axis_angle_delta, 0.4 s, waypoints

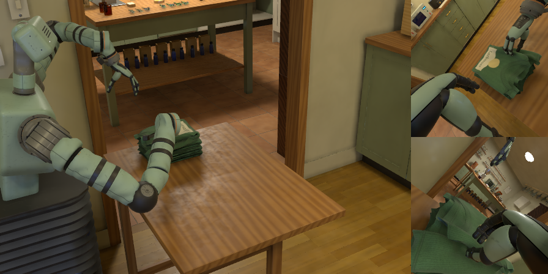R 503 -31 99, 12 32 -94, 31 89 34, 17, tips 12 25 105, 18 55 105, 4 55 105. L 419 162 241, -25 -1 -97, -94 24 24, 81, tips 13 11 103, 18 -89 104, 3 -90 105. Base. Camera -25 -1516 903, 38 81 -45, 90 -44 -5

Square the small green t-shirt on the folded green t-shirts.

right position: -0.1 -0.3 0.1; gripper: 2.3; thumb: 0.0 -0.5 0.0; index: 0.0 0.4 0.1; middle: 0.0 0.4 0.0
left position: 0.0 0.0 0.0; thumb: 0.0 0.0 0.0; index: 0.0 0.0 0.0; middle: 0.0 0.1 0.0
base: 0.0 0.0 0.0
